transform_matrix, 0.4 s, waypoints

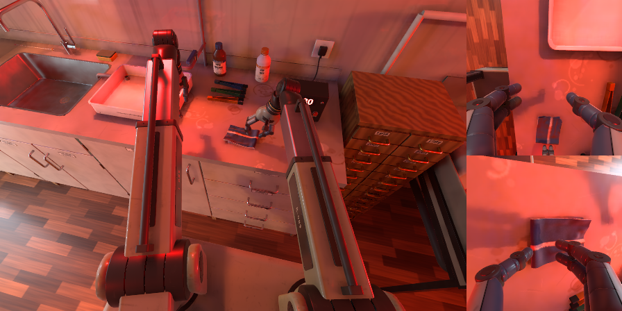R 616 51 949, 0 35 -94, 0 94 35, 34, tips 0 -26 145, 12 25 146, -12 25 147. L 598 340 1051, 0 0 -100, 100 -3 0, 70, tips 0 44 145, 12 -43 147, -12 -44 146. Camera 31 16 1615, 56 12 -82, 21 -98 0
right matrix: -1.000 0.003 0.002 0.616 0.004 0.937 0.349 0.051 -0.001 0.349 -0.937 0.949; gripper: 0.034; thumb: 0.000 -0.026 0.145; index: 0.012 0.025 0.146; middle: -0.012 0.025 0.147
left matrix: 0.034 0.999 0.005 0.598 0.999 -0.034 0.003 0.340 0.003 0.005 -1.000 1.051; gripper: 0.070; thumb: 0.000 0.044 0.145; index: 0.012 -0.043 0.147; middle: -0.012 -0.044 0.146

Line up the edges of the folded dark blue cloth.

right matrix: -1.000 0.002 0.005 0.616 0.003 0.979 0.202 0.055 -0.005 0.202 -0.979 0.968; gripper: 0.044; thumb: 0.000 -0.031 0.145; index: 0.012 0.030 0.146; middle: -0.012 0.030 0.147
left matrix: 0.034 0.999 0.005 0.598 0.999 -0.034 0.002 0.341 0.003 0.005 -1.000 1.051; thumb: 0.000 0.043 0.145; middle: -0.012 -0.044 0.147
